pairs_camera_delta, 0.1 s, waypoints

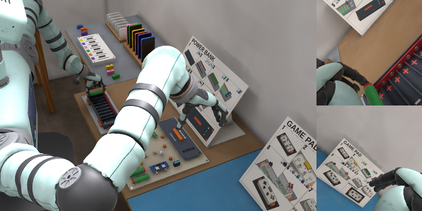R 97 41 861, -2 77 63, 97 -14 20, 81, tips 13 -10 103, 18 89 104, 3 89 105. L -282 -62 1683, -2 77 63, -90 26 -35, 41, tips 13 -3 105, 13 -75 106, 5 -37 53. Base. Camera 1064, 2 -77 -63

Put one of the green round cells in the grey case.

R: position x=+0 y=+0 z=-1 rotation rx=-0.1 ry=-0.1 rz=+0.1 | L: position x=+0 y=+8 z=+6 rotation rx=+0.1 ry=+0.4 rz=+0.3 grip=-15 thumb thumb_x=+1 thumb_y=-15 thumb_z=+0 index index_x=+1 index_y=+14 index_z=+0 middle middle_x=+0 middle_y=+0 middle_z=+0 | base forward=+0 left=+0 turn_left=+0.0
